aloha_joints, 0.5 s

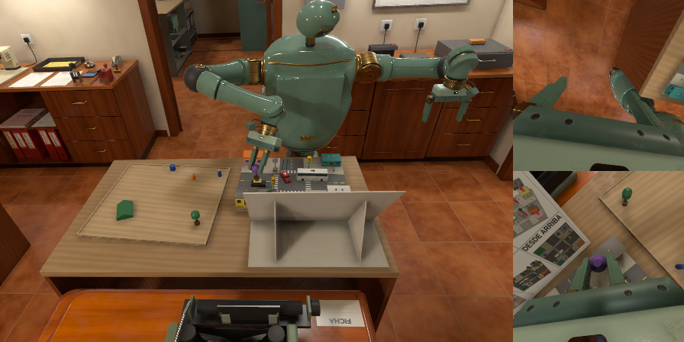R joints 118 39 -115 121 -149 104 -96, 510 -218 160, 49 -31 -81, -54 -84 -1, 28. L joints -9 87 41 117 159 -148 88, 340 458 243, 0 0 -100, 0 -100 0, 110. Torso joints 311. Base. Camera 1379 -170 812, -79 -4 -61, -2 100 -4
[-0.157, 1.516, 0.723, 2.050, 2.782, -2.592, 1.540, 1.00, 2.055, 0.678, -2.001, 2.112, -2.599, 1.824, -1.676, 0.25, 0.311, 0.000, 0.000, 0.000]

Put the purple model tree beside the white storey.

[-0.157, 1.514, 0.724, 2.051, 2.784, -2.593, 1.541, 1.00, 2.012, 0.323, -1.915, 1.975, -2.536, 1.870, -1.598, 0.17, 0.311, 0.000, 0.000, 0.000]
